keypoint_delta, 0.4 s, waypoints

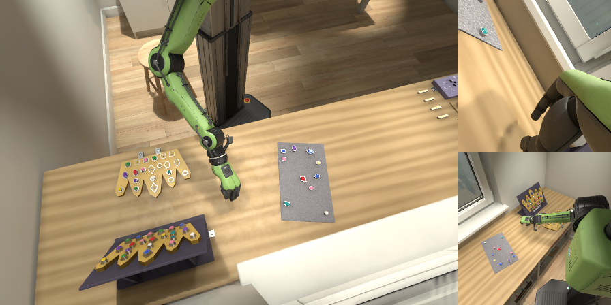R -3 824 209, -13 91 -40, 63 -24 -74, 15, tips 15 25 125, 15 68 125, 7 43 74, -10 40 66. Base. Camera 882, 0 91 42, 100 0 0

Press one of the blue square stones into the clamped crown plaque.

R647507537502491474506494490t500500500i500500500m500500500r500500500 B500500500
